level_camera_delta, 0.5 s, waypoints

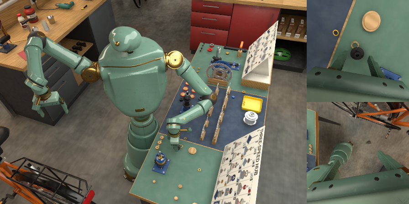R -565 874 773, 0 100 0, -99 0 -14, 110. L 49 1259 797, 9 100 -1, -14 0 -99, 60. Base. Camera 2143, -6 73 68, 100 8 0

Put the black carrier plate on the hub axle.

R500500500 L497498500500441495500 B500500500
